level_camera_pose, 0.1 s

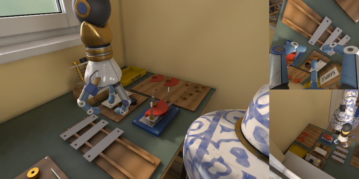R -82 253 342, 1 100 0, -83 1 55, 48, tips 0 -32 132, 27 16 133, -27 16 133. Base. Camera 365, -2 49 87, 100 5 0
R480563336501600500417501555048t500500500i500500500m500500500 B500500500

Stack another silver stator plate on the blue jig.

R474573331500600500421500561047
